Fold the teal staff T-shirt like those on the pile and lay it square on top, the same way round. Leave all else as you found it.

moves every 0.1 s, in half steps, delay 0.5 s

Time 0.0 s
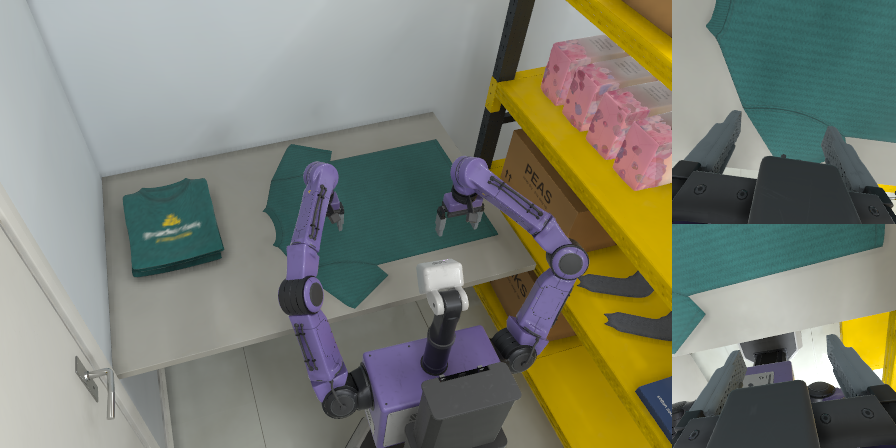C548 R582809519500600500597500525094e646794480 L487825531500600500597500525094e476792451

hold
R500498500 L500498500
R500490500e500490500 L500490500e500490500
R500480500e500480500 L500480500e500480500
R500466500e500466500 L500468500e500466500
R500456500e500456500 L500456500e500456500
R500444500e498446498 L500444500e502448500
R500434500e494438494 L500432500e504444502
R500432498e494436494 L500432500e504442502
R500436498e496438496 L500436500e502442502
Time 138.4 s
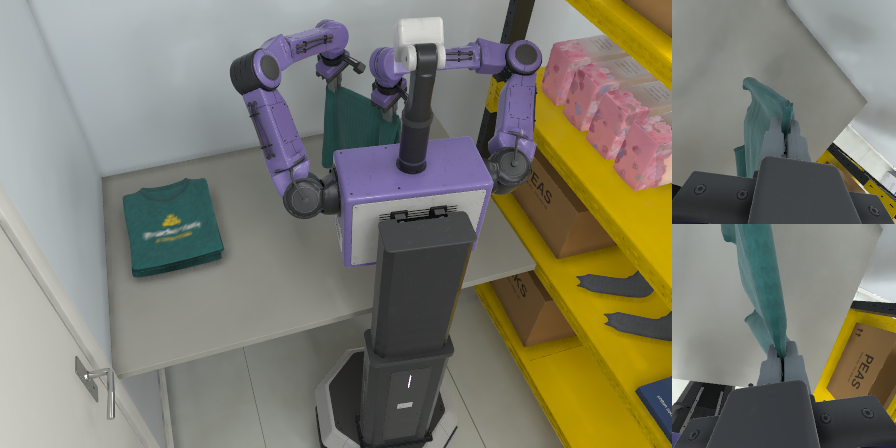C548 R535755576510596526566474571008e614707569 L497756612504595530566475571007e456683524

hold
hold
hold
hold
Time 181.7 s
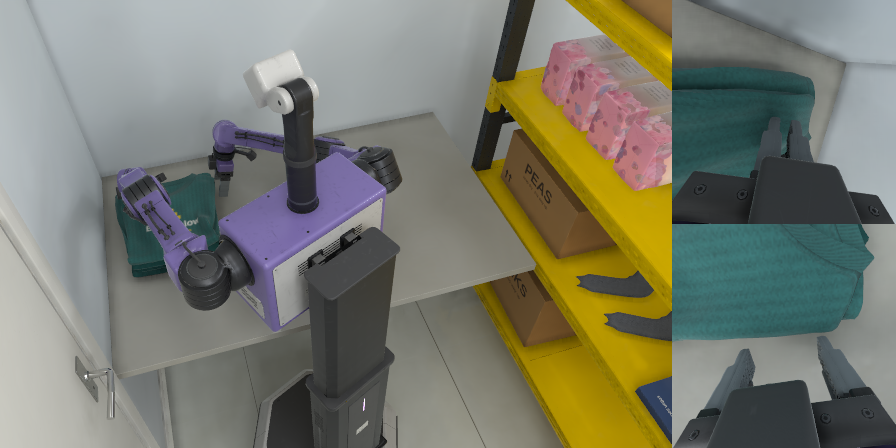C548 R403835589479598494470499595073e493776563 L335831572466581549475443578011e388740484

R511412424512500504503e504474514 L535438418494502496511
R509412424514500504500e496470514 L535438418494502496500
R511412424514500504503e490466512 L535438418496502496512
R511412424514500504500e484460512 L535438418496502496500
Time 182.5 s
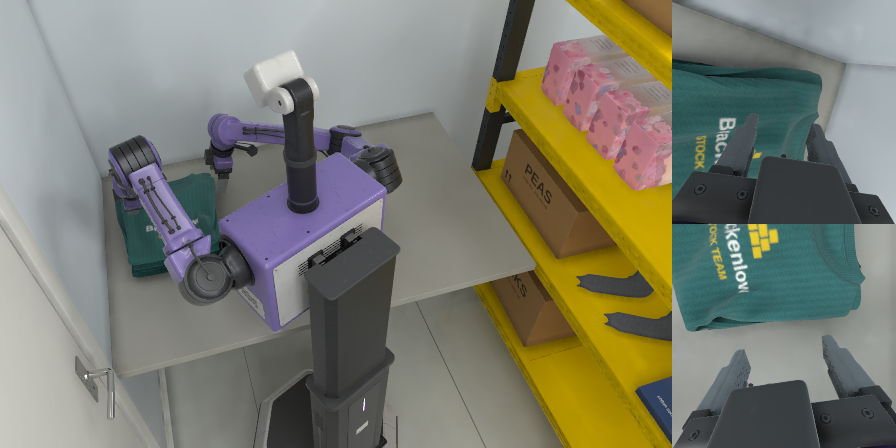C548 R408807567475596509470483594084e503772569 L345811548469583546474446580057e393704475

L514476468
L506492488
hold
hold
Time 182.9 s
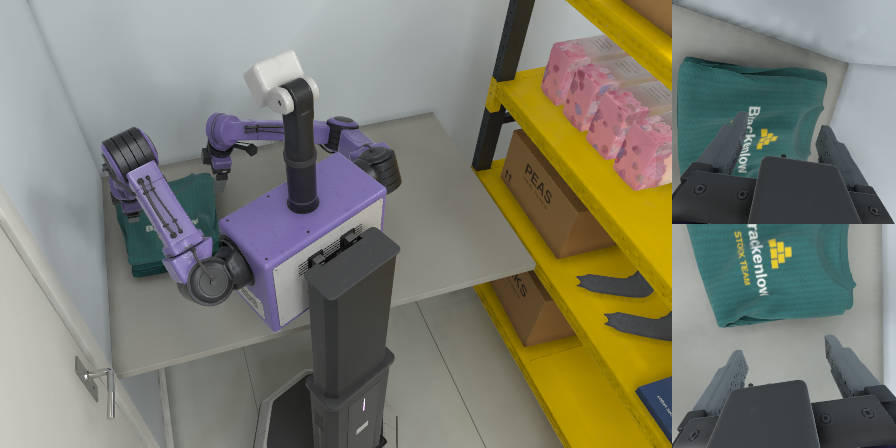C548 R409791553472594518471474592090e500763572 L351800533470585544474448582080e397688462

hold
hold
hold
R500498498
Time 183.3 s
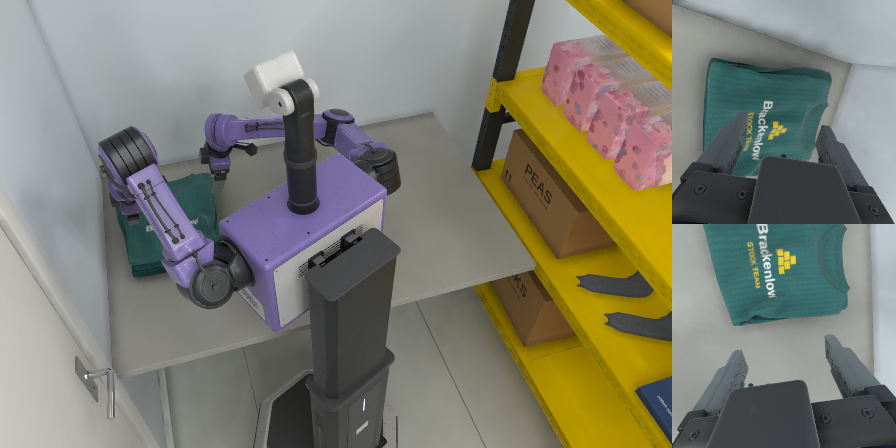C548 R410785548471593521471471591090e498760572 L354796528471586543473450582080e398685458

R500498498 L498498500
hold
hold
hold
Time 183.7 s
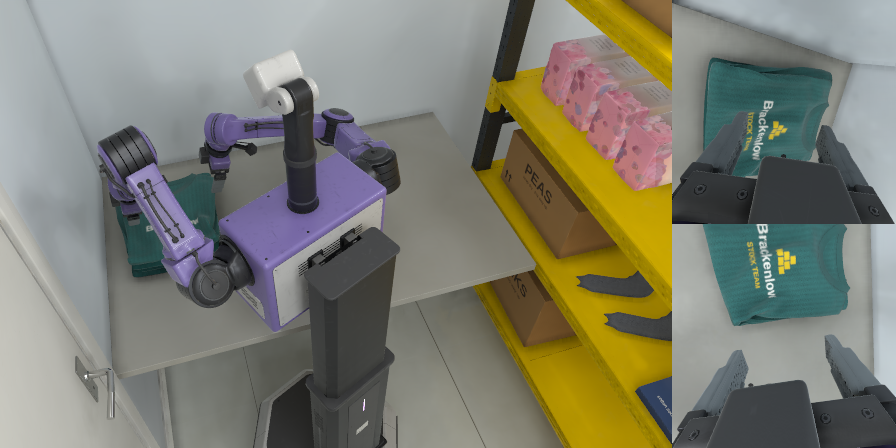C548 R410785548471594521471471591090e498760572 L354796528471586543473450582080e398685458

hold
hold
R484524522502498502487 L492520524502500500489
R468550544504498504474 L482538548502500502477
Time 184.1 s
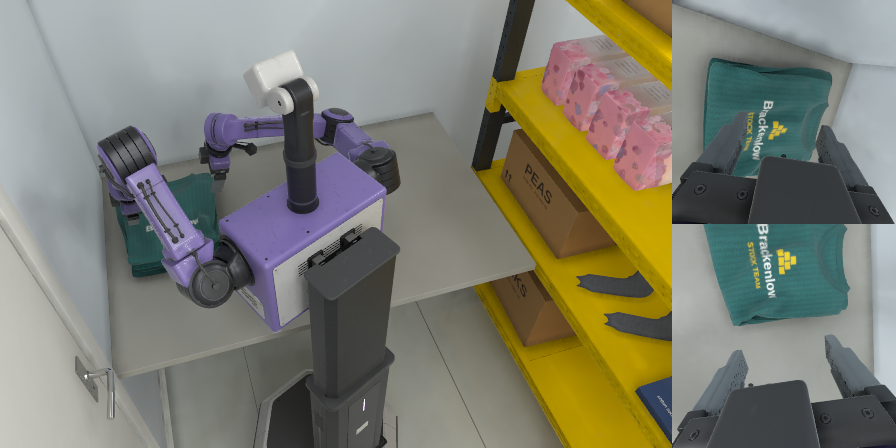C548 R410785548471594521471471591090e497760572 L354796528471586543473450582080e398685457

R454572562504498506500e504552484 L476554568504500502500
R449580572506498508487e504556480 L473560578504500504489
R449582574506498508500e502552480 L473562580
R449582572506498508487e498544480 L473560580504498504488
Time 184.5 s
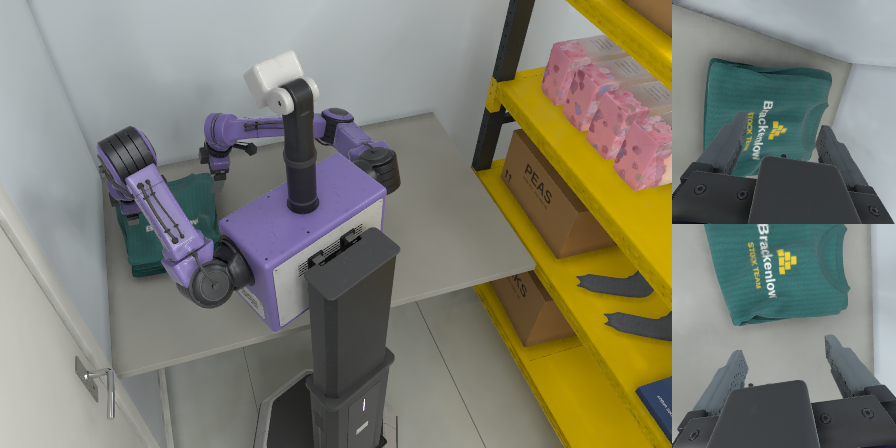C548 R410785548471594521471471591090e497760572 L354796528471586543473450582080e398685457

R450580570506498508500e496538480 L475560578
R448580570506498508487e492532480 L475560578506498504489
R449582572506498510500e488528480 L475562580
R449582574508498510488e484522480 L473562580506500504488
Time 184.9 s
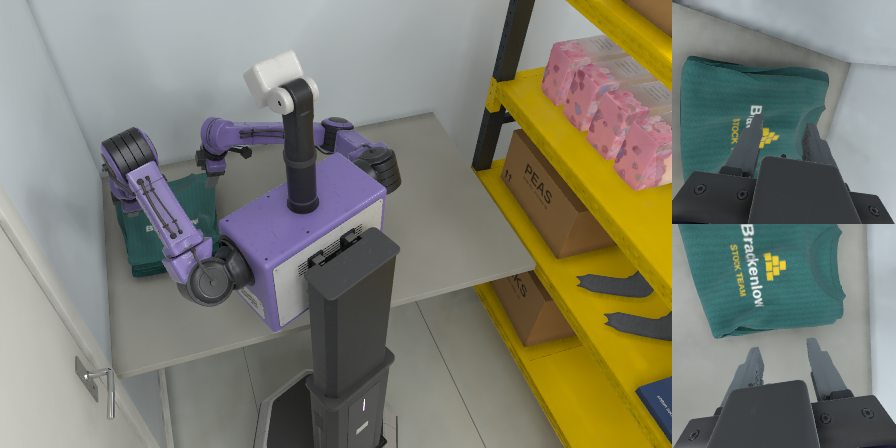C548 R402797559468592522471468590051e498768569 L349805539470585544474448582046e395695468

R449582574508498510500e478516480 L473560580
R449580572508498510487e472514478 L473560580506500504489
R449580572506498508500e464510474 L473560578
R450580568506498508500 L475560576506498504500
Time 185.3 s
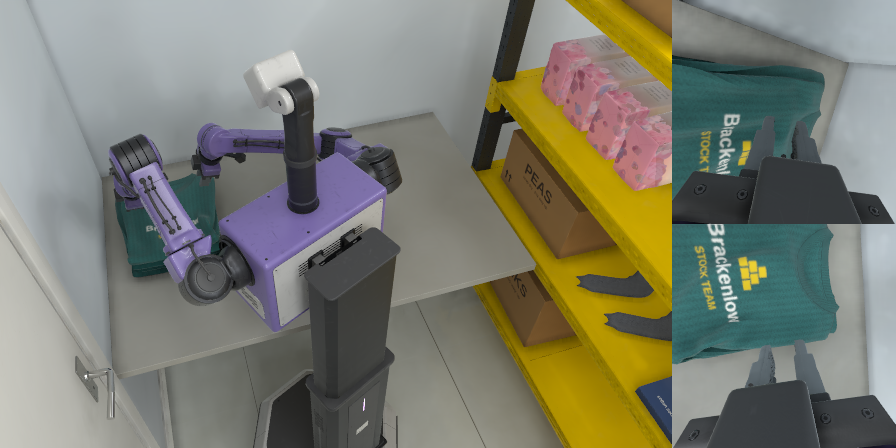C548 R394810569465590524471465589025e496773566 L345814552468583545474446580023e393708477

R462574554 L478558560
R476568538 L486556540
R486560524 L490554526
R492554514 L492550518
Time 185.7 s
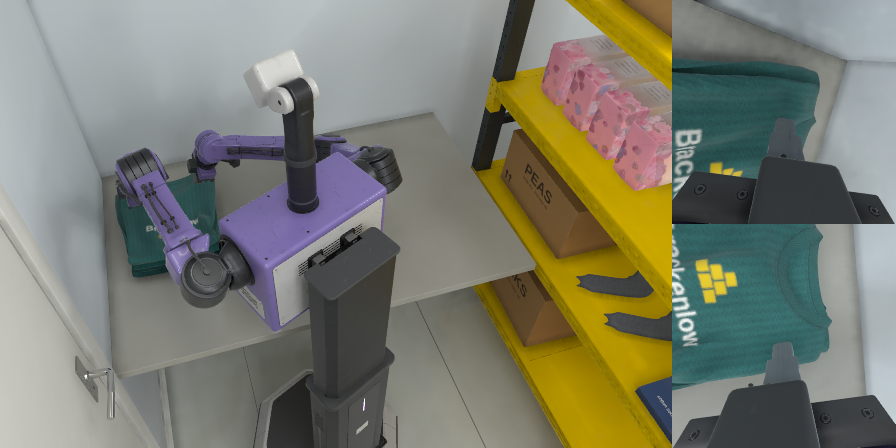C548 R386823581461588527472460587000e492776562 L341824564467582547475444579000e390724483

R494538508 L494536510
R498522506
L498508502
hold
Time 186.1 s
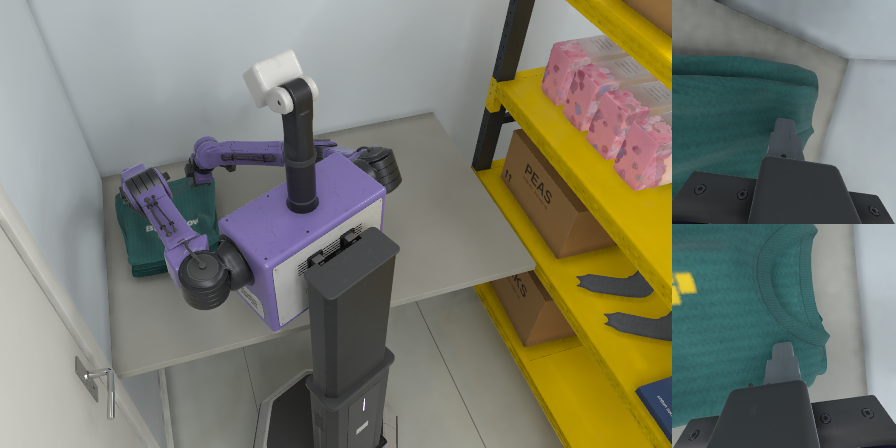C548 R381834588459587528472459587000e486776559 L338833573466581548474443578000e389741485

R500510504500500500500
hold
hold
hold
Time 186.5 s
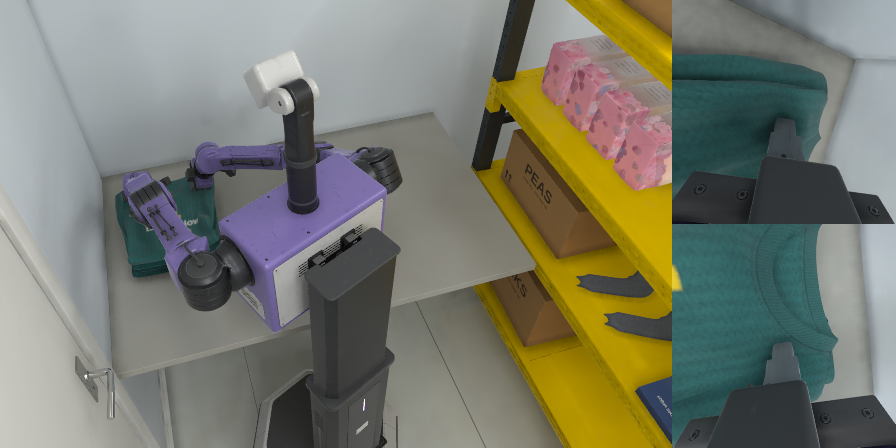C548 R381838589458586529472458586000e485776557 L337837574466581548475443578000e390748485

R498506504
R494504504 L496502500
R490504506 L494502498
R488504506 L492502498
R486506508e484500486 L492502498
R486506508 L492502498
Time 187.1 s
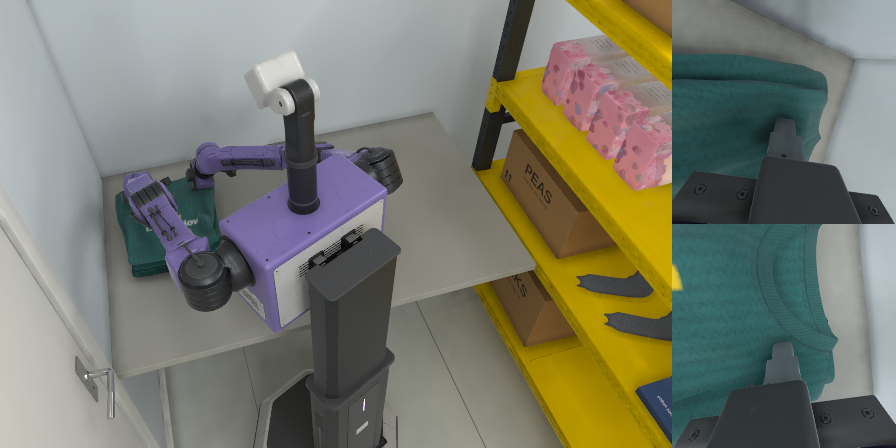C548 R381838589458586529472458586000e485777557 L337837574466580549475442578000e390748485

R484506510 L492502498
R484504508 L492502498
R484504510 L492504498
R484506508 L492504498
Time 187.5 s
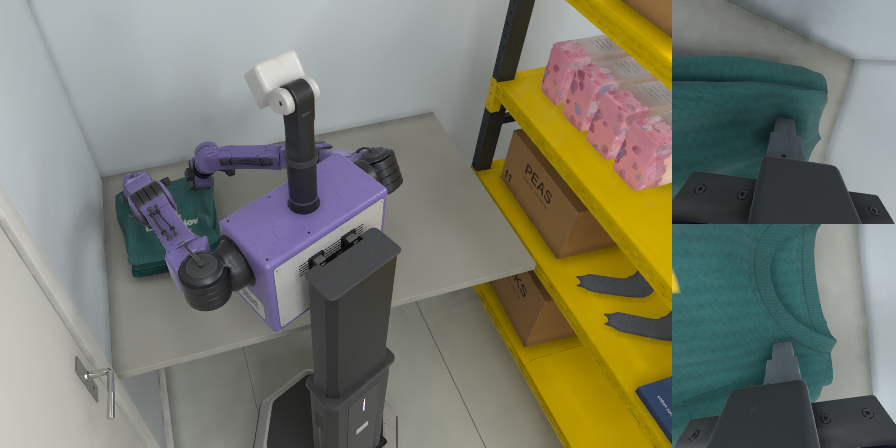C548 R380838590458586529472458586000e483776556 L337837573466580549475442578000e389748485

hold
hold
hold
hold
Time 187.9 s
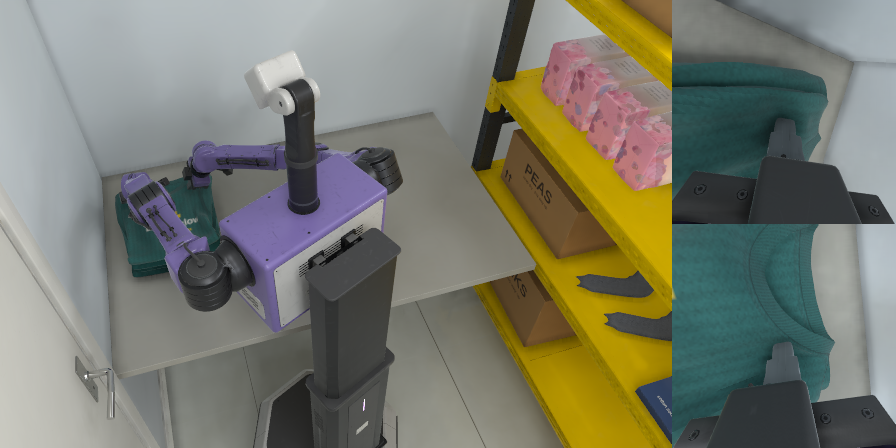C548 R378838591458586529472458586000e480775554 L336837573466580549475442578000e389748485

hold
hold
hold
R498486502 L498486500
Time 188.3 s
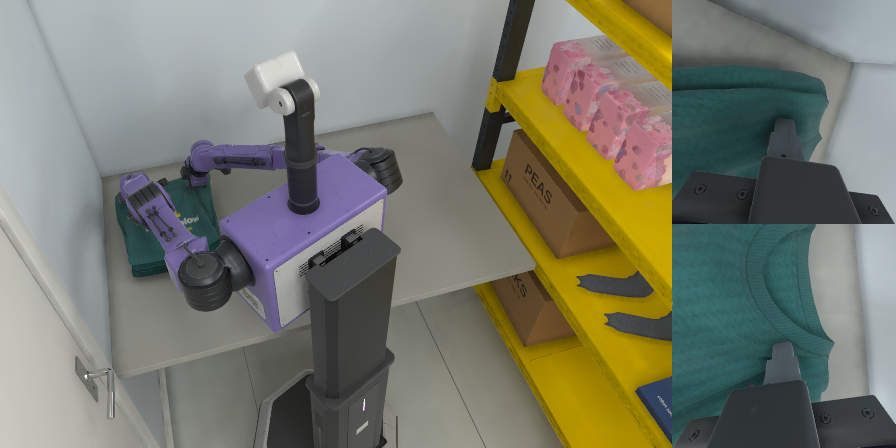C548 R376838592458586529472458586000e478774553 L335837572466580549475442578000e388748484

R502466500 L500470500
R504450500 L500456498
R510438492500500500513e526496524 L506448494500500500511
R526430472498500498500 L516442474498502500500
R540424450496500496519 L524440452498502498516
R552422434496502494500 L530440432496502498500
R559422426496502494513e552504534 L531440422496500496512
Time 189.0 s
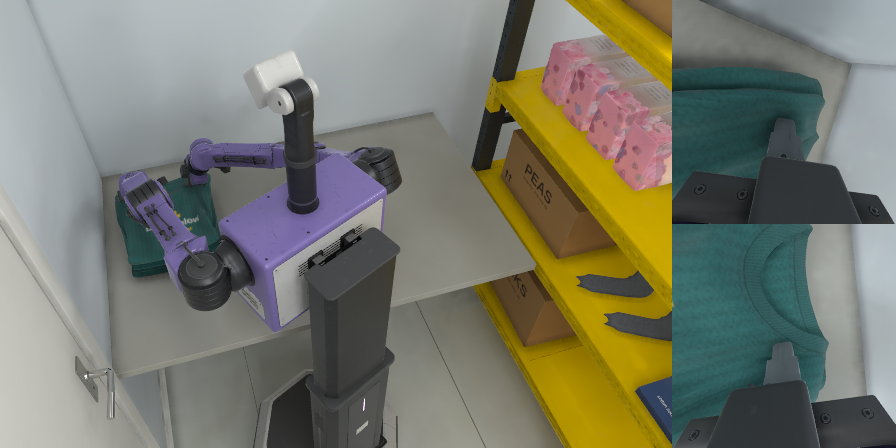C548 R376835592458586529472458586000e479774554 L335835572466580549475442578000e388746484

R561422422496502492500e546502528 L533438418496500496500
R561422422494502492513e538498524 L533438416496500496511
R561420422494502492500e530490522 L535440418494500496500
R561420422494502492513e524484520 L533440418494502496512
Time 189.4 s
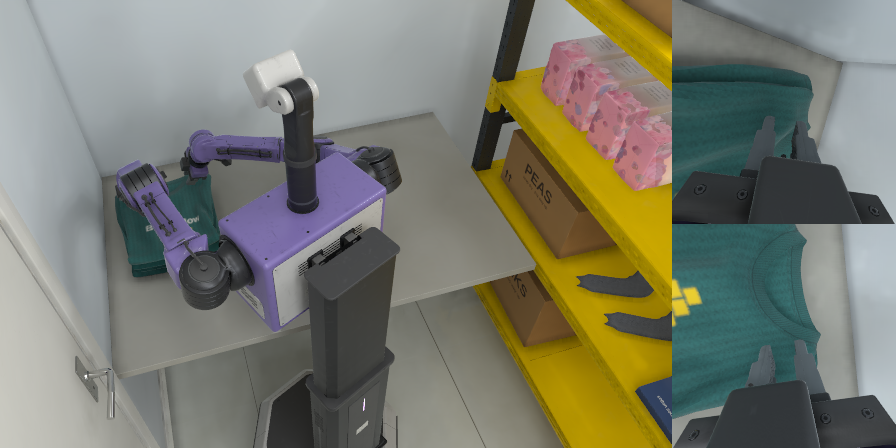C548 R381823586459587528472459587026e487773561 L338825567467581548475443578022e389728483

R561422420494502490500e518480518 L533440418494502496500
R561422420494502490513e512474518 L533440418496502496511
R561422420494502490500e508468518 L535440418496500496500
R561420422494502490513e506460520 L535440420496500496512
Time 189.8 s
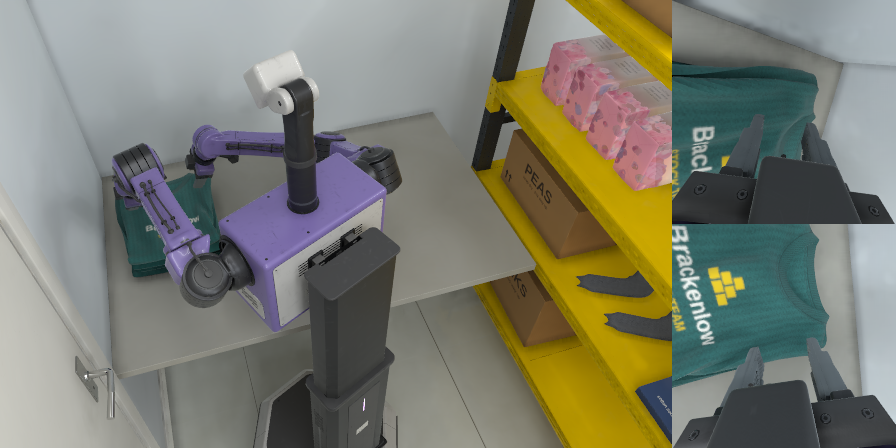C548 R391810574463589526472462588052e494773565 L343815554468582547474445579045e392710478

R561420422494502490500e502452520 L535440420494500496500
R559424426494502492500e500446520 L533442424
R544446444 L524458444496502498500
L514476468
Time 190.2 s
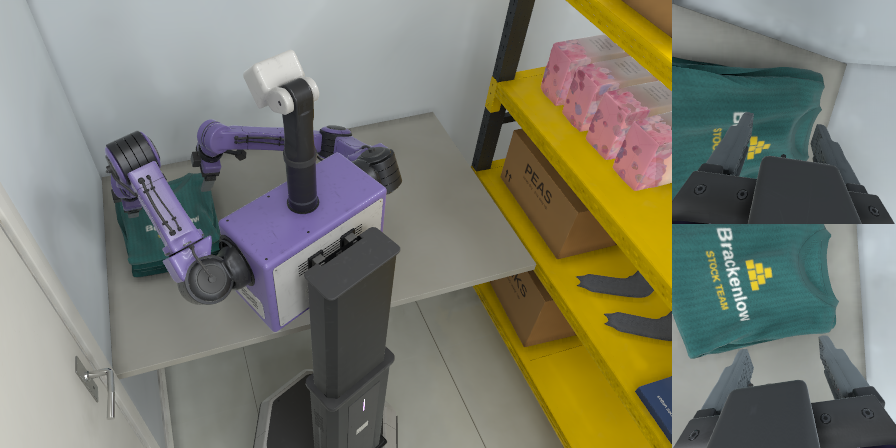C548 R399800563466591524471466590078e497771567 L347807543469584545474447581068e394700472

R510490486498500496500
R502498498 L500500498498500498500
hold
L500500500
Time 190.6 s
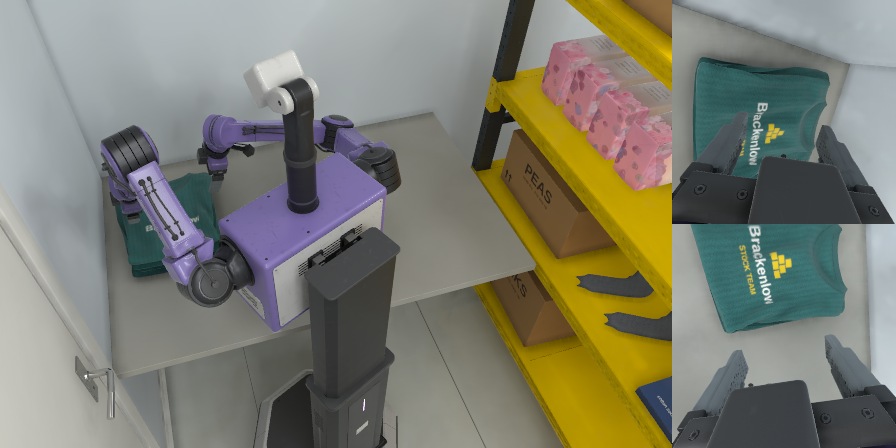C548 R408787551470593522471469591091e497765570 L353798530471585544473449582080e397688462

hold
hold
hold
hold
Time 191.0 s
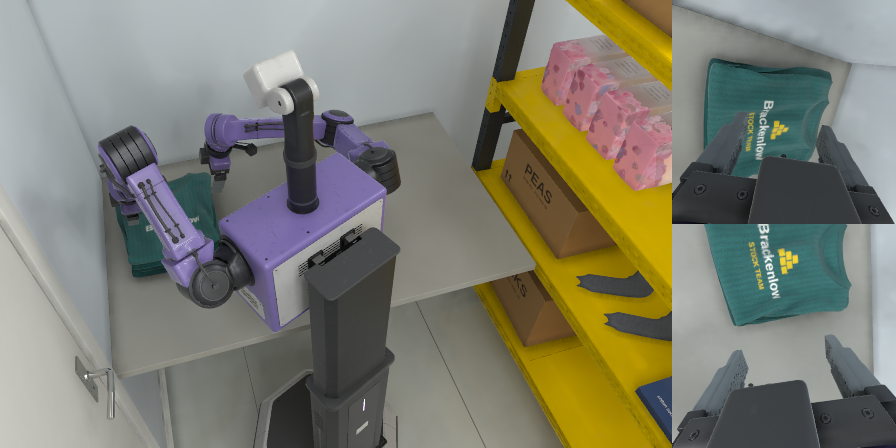C548 R410785548471594521471471591091e497761571 L354796528471586543473450582080e398685457

hold
hold
hold
hold
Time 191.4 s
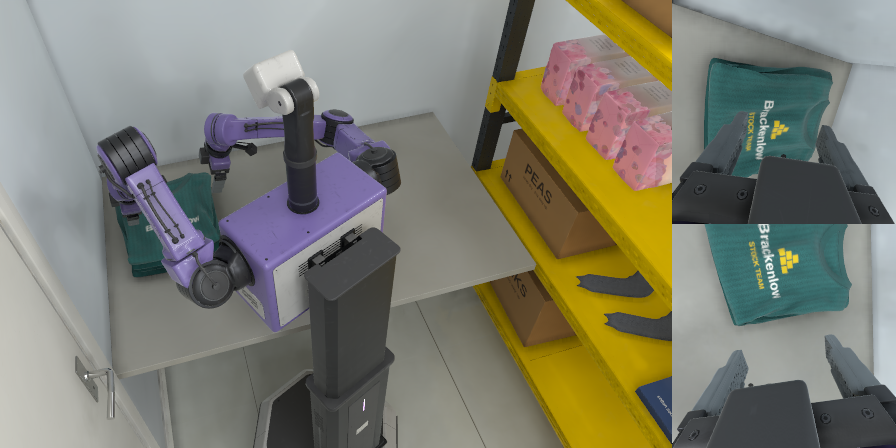C548 R410785548471594521471471591091e497761571 L354796527472586543473450582080e398685457

hold
hold
hold
hold
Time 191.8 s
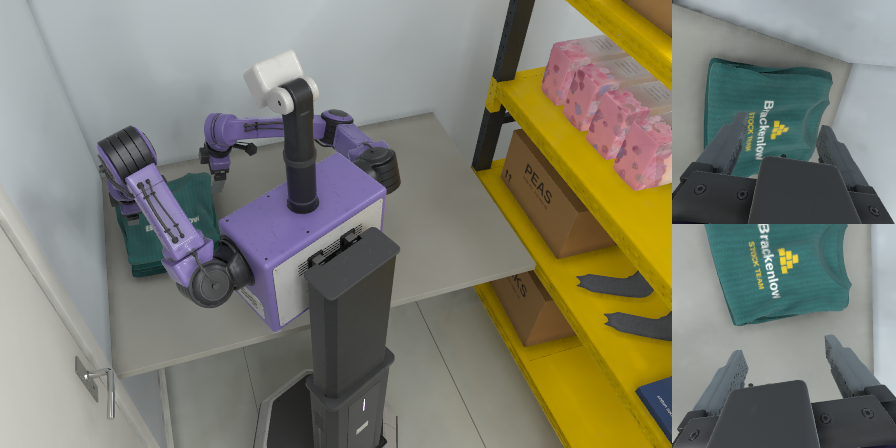C548 R410785548471594521471471591091e497761571 L354796528472586543473450582080e398685457

hold
hold
hold
hold
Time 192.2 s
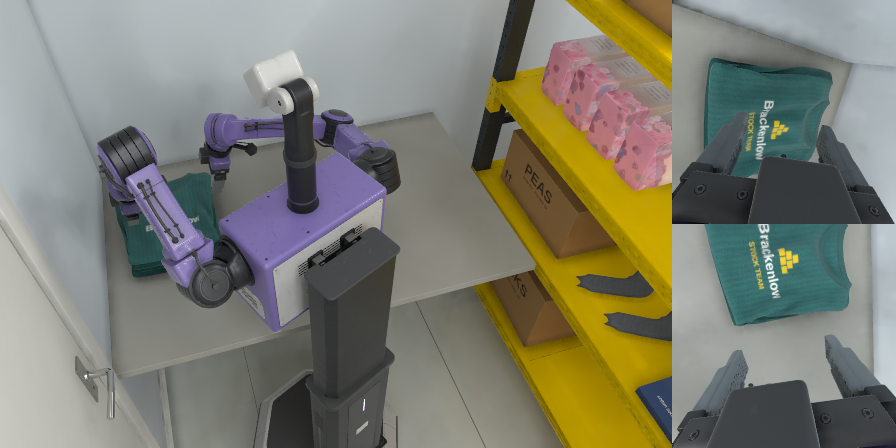C548 R410785548471594521471471591091e497761571 L354796528472586543473450582080e398685457

hold
hold
hold
hold
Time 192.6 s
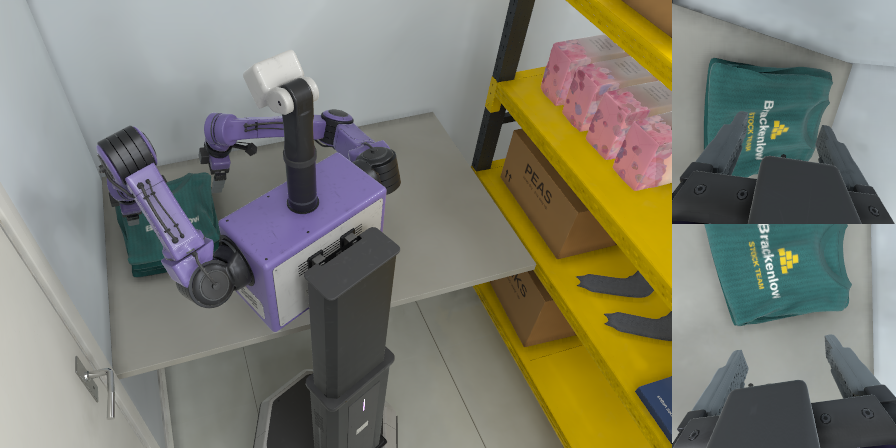C548 R410785548471594521471471591091e497761571 L354796528472586543473450582080e398685457

done
